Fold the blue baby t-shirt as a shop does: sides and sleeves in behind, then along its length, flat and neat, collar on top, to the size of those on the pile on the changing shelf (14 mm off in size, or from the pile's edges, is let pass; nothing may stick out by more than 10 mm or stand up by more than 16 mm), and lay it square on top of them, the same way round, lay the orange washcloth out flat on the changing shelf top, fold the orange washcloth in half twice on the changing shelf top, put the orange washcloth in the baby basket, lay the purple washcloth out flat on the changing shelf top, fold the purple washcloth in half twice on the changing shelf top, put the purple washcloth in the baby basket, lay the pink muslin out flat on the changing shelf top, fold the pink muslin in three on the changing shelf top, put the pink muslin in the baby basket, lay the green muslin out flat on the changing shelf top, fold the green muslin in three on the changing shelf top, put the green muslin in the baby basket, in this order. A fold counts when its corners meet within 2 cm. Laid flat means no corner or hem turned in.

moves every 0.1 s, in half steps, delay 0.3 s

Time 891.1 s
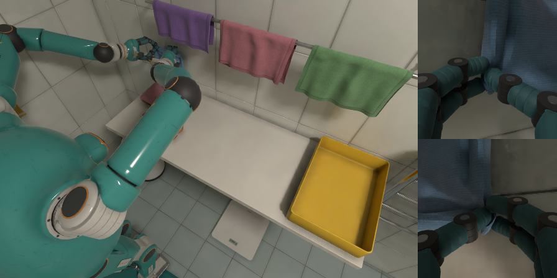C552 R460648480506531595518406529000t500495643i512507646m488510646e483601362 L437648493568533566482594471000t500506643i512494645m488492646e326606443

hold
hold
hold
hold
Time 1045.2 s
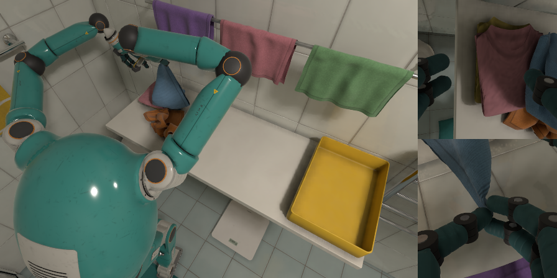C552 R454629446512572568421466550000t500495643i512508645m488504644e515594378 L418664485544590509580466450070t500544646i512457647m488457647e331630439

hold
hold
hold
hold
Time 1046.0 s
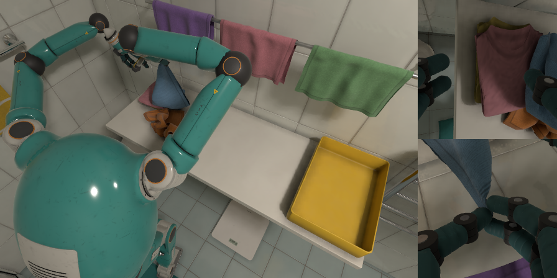C552 R454629446512572568421466550000t500495643i512508645m488504644e515594378 L418664485544590509580466450070t500544646i512457647m488457647e331630439

hold
hold
hold
hold
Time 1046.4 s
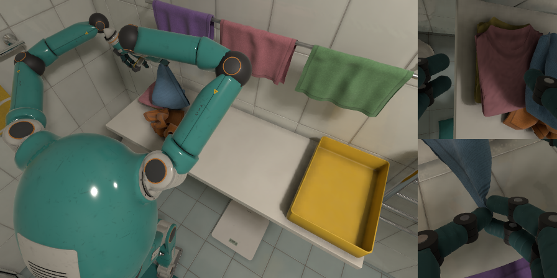C552 R454629446512572568421466550000t500495643i512508645m488504644e515594378 L418664485544590509580466450070t500544646i512457647m488457647e331630439

hold
hold
hold
hold
hold
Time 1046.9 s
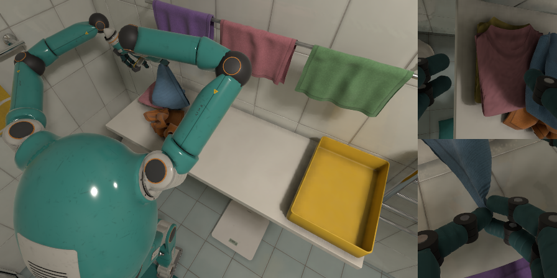C552 R454629446512572568421466550000t500495643i512508645m488504644e515594378 L418664485544590509580466450070t500544646i512457647m488457647e331630439

hold
hold
R497482492506502501500
R493464485511504501500e498492494
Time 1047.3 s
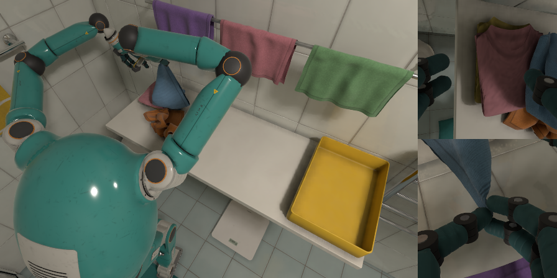C552 R454629446512572568421466550000t500495643i512508645m488504644e515594378 L418664485544590509580466450070t500544646i512457647m488457647e331630439

R491454479513504500500e497496500
R492456481513504500500
R495460481513504500500
R497460480513504500500
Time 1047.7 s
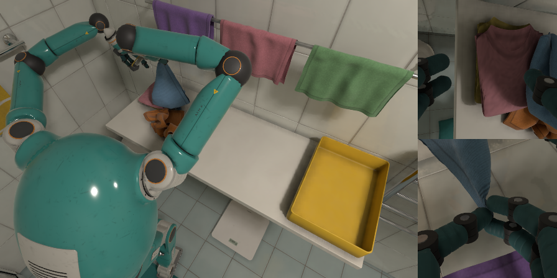C552 R453624444513568572422463550000t500495643i512508645m488504644e515593378 L418664485544590509580466450070t500544646i512457647m488457647e331630439

R498460478511506501500
R498460478512506503500
R499462480514504502500
R499462480513504500500e498492491
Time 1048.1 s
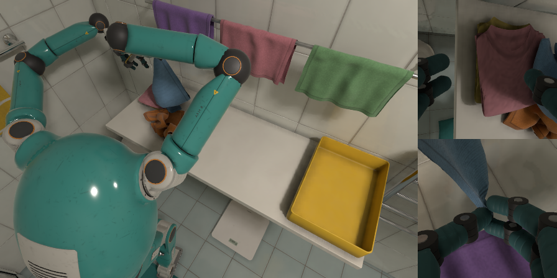C552 R452615440515562577423458548000t500495643i512508645m488504644e514590375 L418664485544590509580466450070t500544646i512457647m488457647e331630439

R502462480510504500500e497498500
R502462480508504501500e498496497
R504464479508504501500
R507464477508504501500
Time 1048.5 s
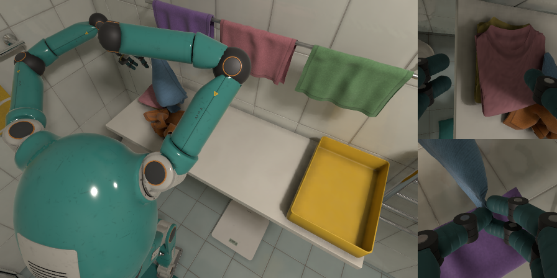C552 R452607435517554582425453547000t500495642i512508645m488504644e513589373 L418664485544590509580466450070t500544646i512457647m488457647e331630440

R511466476507504499500
R511468476507504499500
R514468476508504501500
R513470477507504502500
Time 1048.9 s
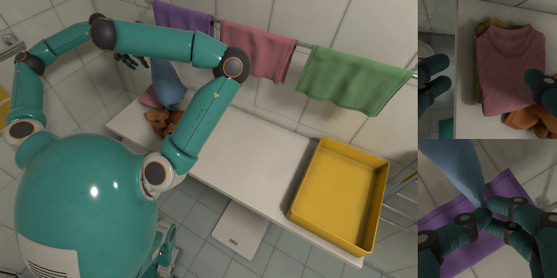C552 R453599430519549585427450546000t500495642i512508645m488503644e513587370 L418664485544590509580466450070t500544646i512457647m488457647e331630440

R507480487
hold
R500500500
hold
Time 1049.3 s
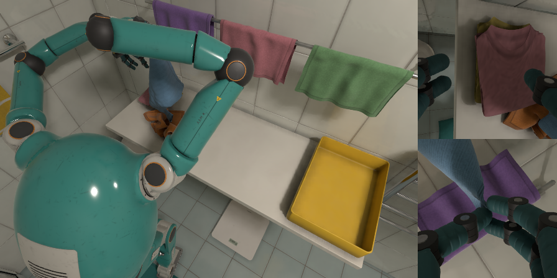C552 R456592425521545587428447545000t500495642i512508645m488503644e514585367 L418664485544590509580466450070t500544646i512457647m488457647e331630440

hold
R500498500 L500502500
R500492500502500499500e500502513 Le498492497
R500484497e497500522 L500504500e496486495
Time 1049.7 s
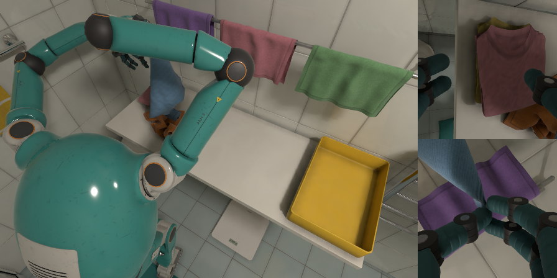C552 R456592425521545587428447545000t500495642i512508645m488503644e514585367 L418664485544590509580466450070t500544646i512457647m488457647e331630440

R500476497e497494522 Le498482494
R498470497e497486518 Le498482494
R499464498e496478514 L500504500e499478493
R500460497502500499500e496474508 Le501474489
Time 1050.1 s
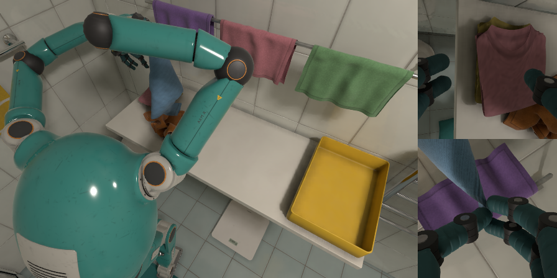C552 R456589425521544587428447545000t500495642i512508645m488503644e514585370 L418665485544589509580466450070t500544646i512457647m488457647e331628439

R500460497e497470502 Le503470488
R499460498e497470500 Le504470486
R499460498501500502500e496470495 Le506472485
R500466500e498474494 L497502500e509474483
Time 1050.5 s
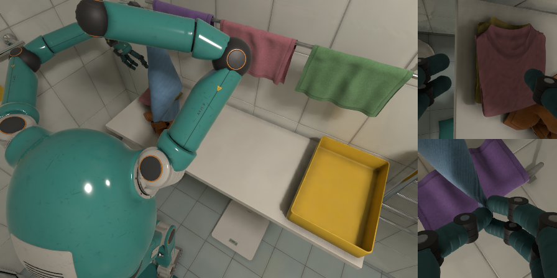C552 R455582424522544587428447545000t500495642i512508645m488503644e513581372 L418665485544589509580466450070t500544646i512457647m488457647e331623437

R500472503e498480494 Le509478483
R501480504e498488497 L500498500e509480485
R503490508497500500500e497500505 L500504500500500500500e508490491
R503494508497500500500e495506509 L500494500e504490492
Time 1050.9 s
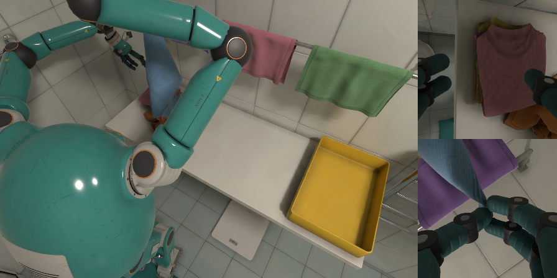C552 R455572424522543588428446544000t500495642i512508645m488503644e512573371 L418664485544589509580466450070t500544646i512457647m488457647e333616433

R499500506498500501500e496508511 L500496500
R500504503e499508508
hold
L500492500
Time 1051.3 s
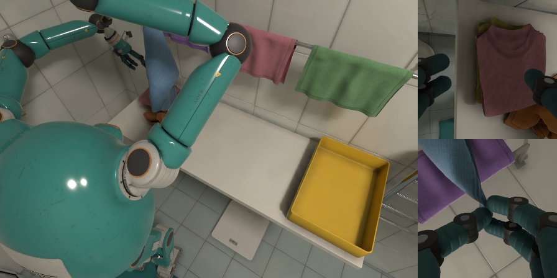C552 R456570425521544587428447545000t500495642i512508645m488503644e512574372 L418664485544589509580466450070t500544646i512457647m488457647e334614432

hold
hold
hold
hold
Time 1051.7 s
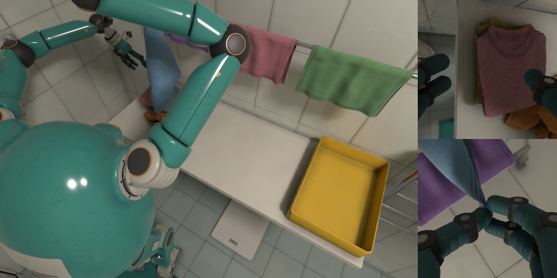C552 R456571426521545587428447545000t500495642i512508645m488503644e512575373 L418665485544589509580466450070t500544646i512457647m488457647e334614432

hold
hold
hold
hold
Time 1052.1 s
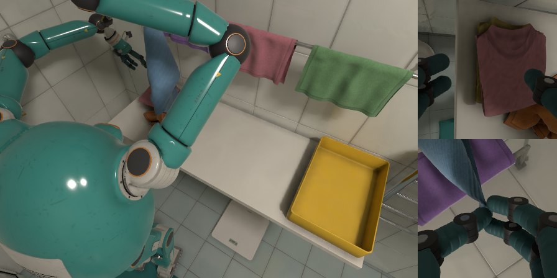C552 R456571425521545587428447545000t500495642i512508645m488503644e512575373 L418665485544589509580466450070t500544646i512457647m488457647e334614432

R500498500
hold
hold
hold
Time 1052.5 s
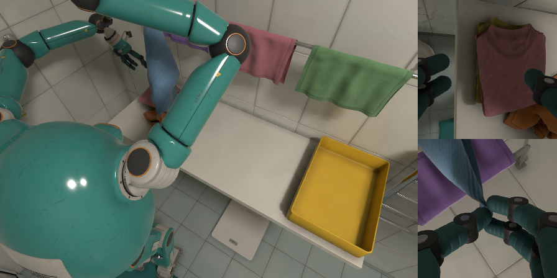C552 R456571425521545587428447545000t500495642i512508645m488503644e512575373 L418665485544589509580466450070t500544646i512457647m488457647e334614432

hold
hold
hold
hold
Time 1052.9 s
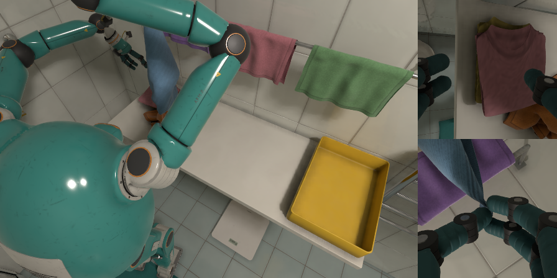C552 R456571425521545587428447545000t500495642i512508645m488503644e512575373 L418664485544589509580466450070t500544646i512457647m488457647e334614432

hold
hold
hold
hold
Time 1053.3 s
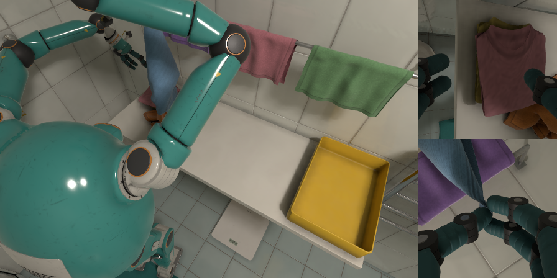C552 R456571425521545587428447545000t500495642i512508645m488503644e511575373 L418664485544589509580466450070t500544646i512457647m488457647e334614432

hold
hold
hold
L492508468502498506500t500499500i500501500m500501500
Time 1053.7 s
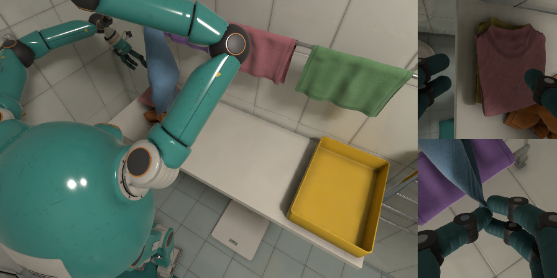C552 R456571425521545587428447545000t500495642i512508645m488503644e511575373 L418664485544589509580466450070t500544646i512457647m488457647e334614432

L486518434506498511500t500495500i500503500m500504500
L486522424507496512500t500498500m500502500
L490524426507496512500t500496500i500504500m500504500
L494526431506496513500t500499500i500502500m500501500
L498528433504496512500t500495499i500503499m500504499
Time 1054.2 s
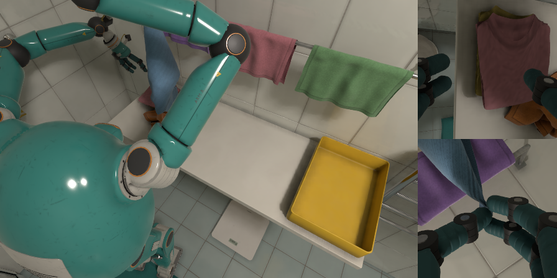C552 R456571425521545587428447545000t500495642i512508645m488503644e512575373 L416667477539591512582471450066t500542646i512459647m488459647e328612430

L503526433504496512500t500500499i500500499m500501500e503486498
L508528430506496513500t500499500i500501500m500501500
L514528430507496512500t500501500m500499500
L514534435506496511500
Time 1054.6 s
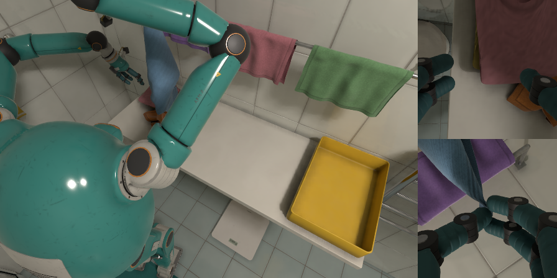C552 R456571425521545587428447545000t500495642i512508645m488503644e512575373 L414673462530594518586481452059t500538645i512462646m488462646e325609429

L514532450506496511500
L511536466506496511500
L506544482503496508500
L502548496501498504500m500501500
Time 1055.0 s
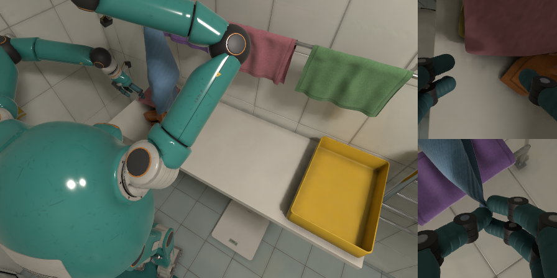C552 R456571425521545587428447545000t500495642i512508645m488503644e512574373 L416679448521595524589492454060t500539645i512462647m488462646e331610430

L501546504
L502536506
L502520506
L504508505
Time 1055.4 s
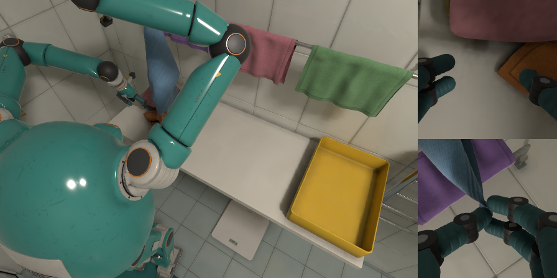C552 R456571425521545587428447545000t500495642i512508645m488503644e512574373 L417689445516595526590497456060t500539645i512462647m488462646e335615432

L504502505
L504500505
L505500506
L505500506
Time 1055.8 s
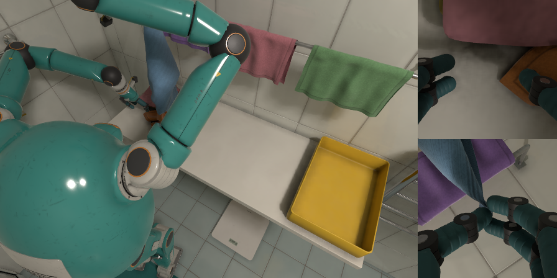C552 R456571425521545587428447545000t500495642i512508645m488503644e512574373 L418693446516595526590497456060t500539645i512462647m488462646e336616432

L503500508e504494502
L503500508
L505498509
L505498509
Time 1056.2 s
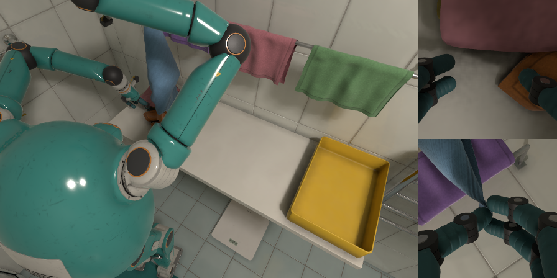C552 R456571425521545587428447545000t500495642i512508645m488503644e512574373 L419693447516595526590497456060t500539645i512462647m488462646e337616433

L505500509
L506502508
L507500509
L506500508
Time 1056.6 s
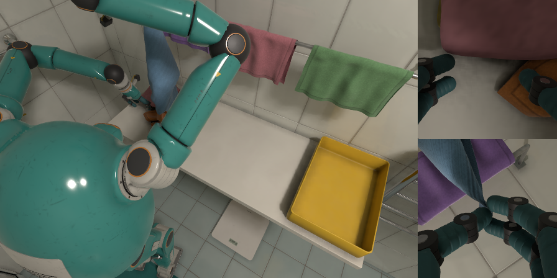C552 R456571425521545587428447545000t500495642i512508645m488503644e511574373 L420693449516595526590497456060t500539645i512462647m488462646e338616433

L502500506
hold
hold
L500500500
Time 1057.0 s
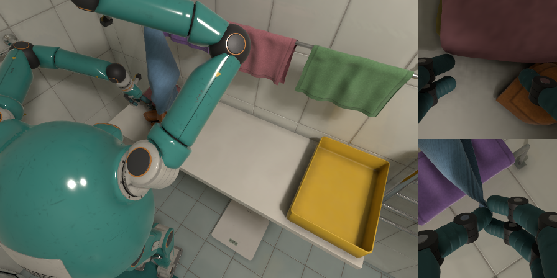C552 R456571425521545587428447545000t500495642i512508645m488503644e511575373 L421693451516595526590497456060t500539645i512462647m488462646e339616433

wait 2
L498498494
L492498486
L488496484
L489494486t500499500i500501500m500501500
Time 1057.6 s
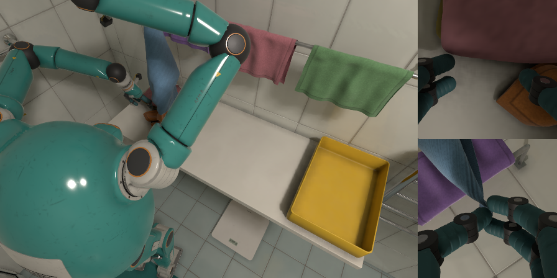C552 R456571425521545587428447545000t500495642i512508645m488503644e511575373 L421693451516595526590497456060t500539645i512462647m488462646e339616433

L489478493499502496500t500497500i500502500m500502500
L487456503496506488500t500499500i500501500m500501500
L482436509495506484500t500497500i500503500m500503500
L479422512496506483500t500499500i500501500m500501500
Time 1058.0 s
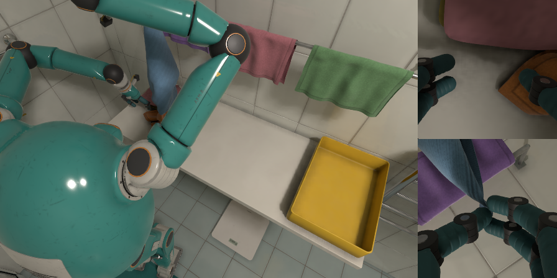C552 R456571425521545587428447545000t500495642i512508645m488503644e511575373 L419692448517595526590497456059t500539645i512463647m488462646e336615432

L480424513497506487500t500497500i500502500m500502500
L484434515498506488500t500499500i500501500m500501500e463468479
L488440520497504490500t500497500i500503500m500502500
L490444523497504490500t500499500i500501500m500501500
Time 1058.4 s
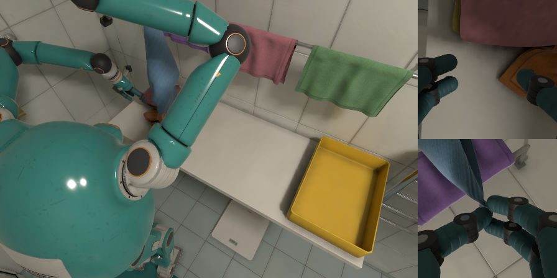C552 R456571425521545587428447545000t500495642i512508645m488503644e512575373 L415677450528593523587485452055t500536645i512464647m488464646e324609428

L493448526498504491500t500497500i500502500m500502500
L494452528500504490500t500500501i500501500
L496468521499502493500t500501500
L497488510t500501500
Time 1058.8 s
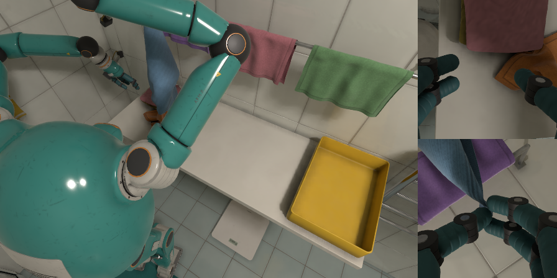C552 R456571425521545587428447545000t500495642i512508645m488503644e512574373 L413666453535591520584479450051t500534645i512466647m488465646e319605425

hold
L500500500
hold
B499498498
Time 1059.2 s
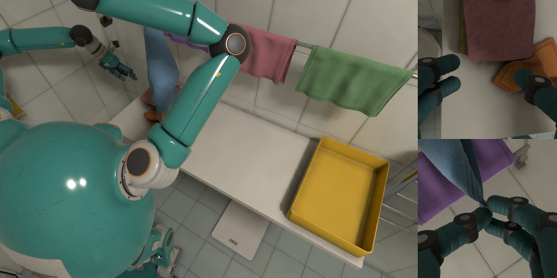C552 R456571425521545587428447545000t500495642i512508645m488503644e512574373 L412659457540590519582474449051t500534646i512467647m488467646e317604424

B497494495
B495489490
B492484485
B489479480
B487475477
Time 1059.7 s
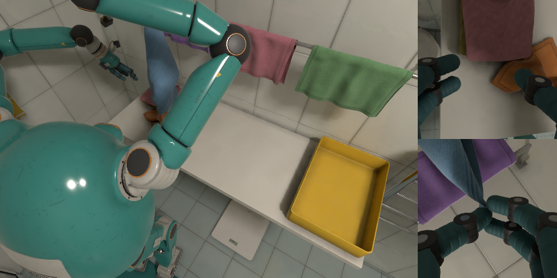C552 R457571425522545587428447546000t500495642i512508645m488503644e513574371 L414659457540590519581474448051t500534646i512467647m488467646e318604424

B486472473
B484469470
B482466468
B482465467
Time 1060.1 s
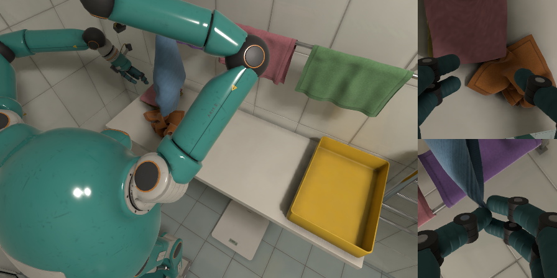C552 R469571415527545585431447549000t500495642i512508645m488503644e522574359 L428659450541590516578474444051t500534646i512467647m488467646e331604422

B481464465
B481464465
B481464466
B482465467
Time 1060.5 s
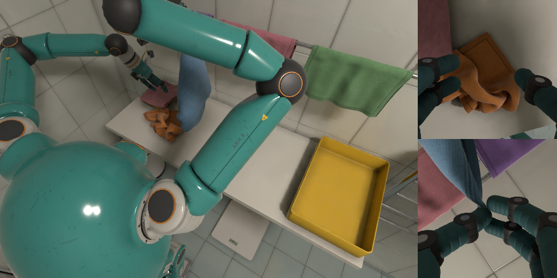C552 R492571395536545582437447556000t500495642i512508645m488503644e540574331 L454659434543590512572474435051t500534646i512467647m488467646e358604416

B483468469
B485471471
B486474475
B488477479
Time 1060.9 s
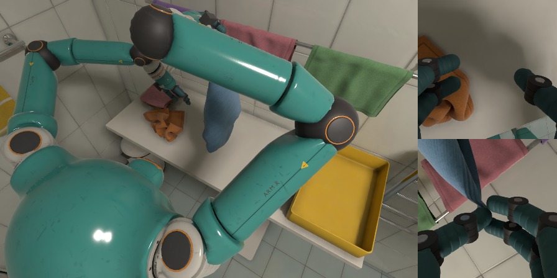C552 R511571374544545578443447562000t500495642i512508645m488503644e552574306 L478659417543590508565475428051t500534646i512467647m488467646e379604409

B491482483
B494486487
B496491492
hold
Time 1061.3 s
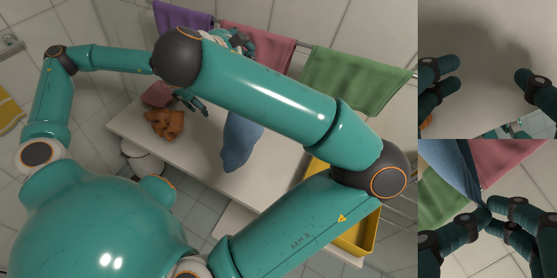C552 R523571358549545575448447566000t500495642i512508645m488503644e558574289 L493659403544590505560475424051t500534646i512467647m488467646e393604403

hold
hold
hold
hold
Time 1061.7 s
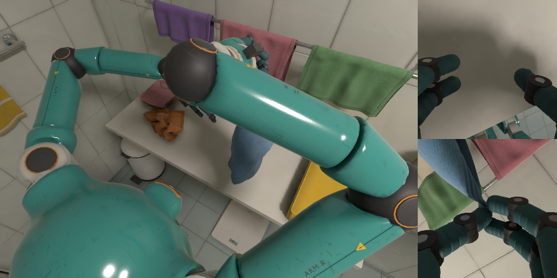C552 R526571354551545574449447567000t500495642i512507645m488503644e559574285 L497659399544590504558475423051t500534646i512467647m488467646e396604402

hold
hold
hold
hold
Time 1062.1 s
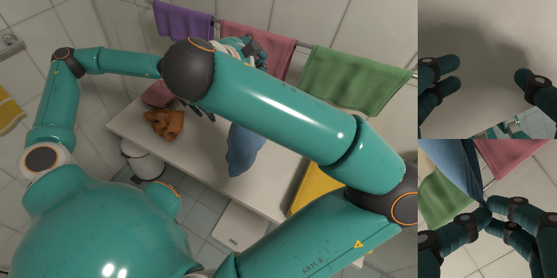C552 R526571354551545574449447568000t500495642i512507645m488503644e559574285 L497659399544590504558474423051t500534646i512467647m488467646e395604402

hold
hold
hold
hold
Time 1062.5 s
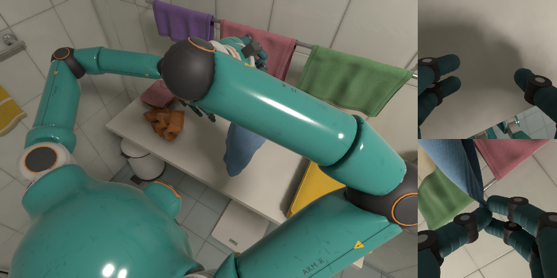C552 R526571354551545574449447568000t500495642i512507645m488503644e559574285 L497659399544590504558474423051t500534646i512467647m488467646e395604402

hold
hold
hold
hold
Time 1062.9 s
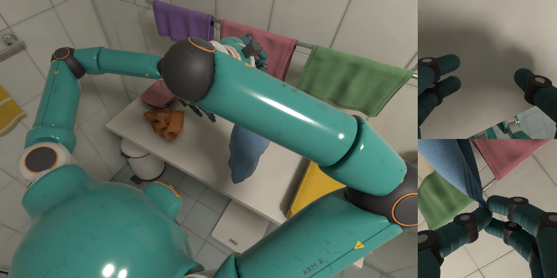C552 R526571354551545574449447568000t500495642i512507645m488503644e559574285 L497659399544590504558474423051t500534646i512467647m488467646e395604402

hold
L499490498490498490500t500503500i500497500m500497500
L498480497478494479500t500504500i500496500m500496500
L495476497473494476500t500505500i500495500m500495500
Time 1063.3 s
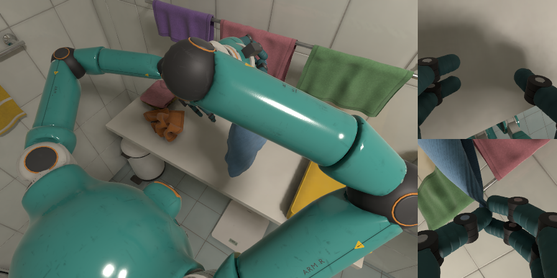C552 R526571354551545574449447568000t500495642i512507645m488503644e559574285 L497659399544590504558474423051t500534646i512467647m488467646e395604402

L495476497473494476500
L498476497473494476500t500505500i500495500m500495500
L498478497473494476500
L498478497474494474500t500506500i500494500m500494500
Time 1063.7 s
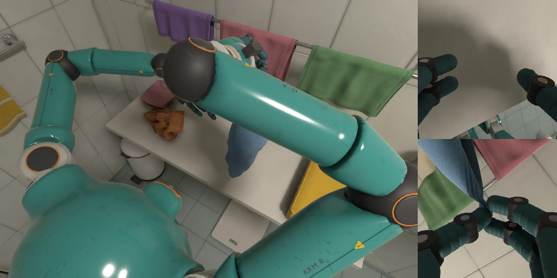C552 R526571354551545574449447567000t500495642i512507645m488503644e559574285 L496655398556582492556455430059t500538646i512463647m488463646e387607401

L498480494473494473500t500504500i500496500m500496500
L498480494472494474500t500506500i500494500m500494500
L499480496473494476500t500504500i500496500m500496500
L499480496473492476500t500504500i500495500m500495500
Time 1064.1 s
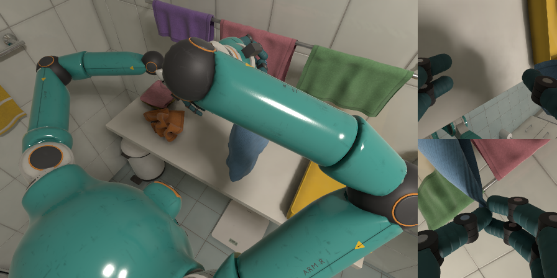C552 R526571354551545574449447567000t500495642i512507645m488503644e559574285 L496650397569570481550436442068t500543646i512458647m488458646e381610400

L501484494473492476500t500504500i500496500m500496500
L501484494474494474500
L501484494473494473500t500503500i500497500m500497500
L501484492472494474500
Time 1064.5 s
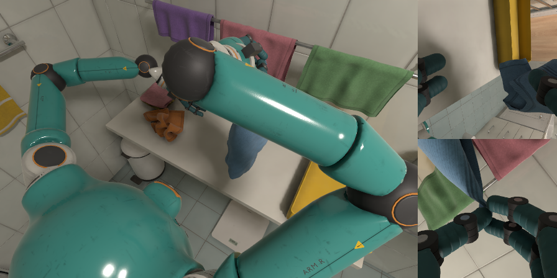C552 R526571354551545574449447567000t500496642i512507645m488503644e559574285 L496644396583549472537415462080t500549646i512452647m488452647e373617398

L503484490473494476500t500503500i500497500m500497500
L505484491473494476500t500502500
L504486492474494474500
L502492496485496484500
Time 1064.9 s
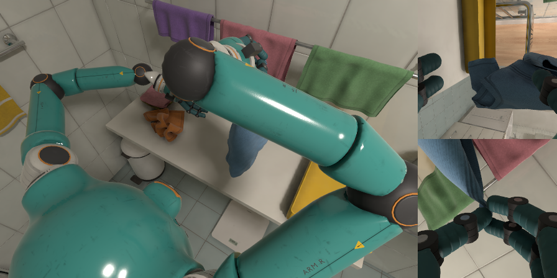C552 R526571354551545574449447568000t500496642i512507645m488503644e559574285 L496641395590529469523405480086t500552646i512449647m488449647e370625397

hold
hold
hold
hold
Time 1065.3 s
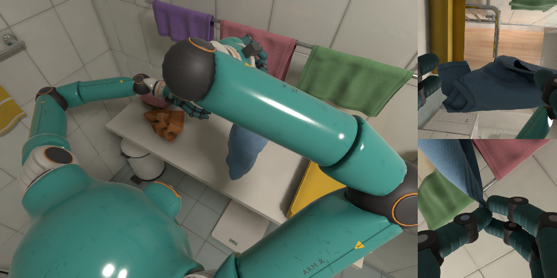C552 R526571354551545574449447568000t500496642i512507645m488503644e559574285 L497637393595509469508400497089t500554646i512448647m488447647e368635395

hold
hold
hold
hold
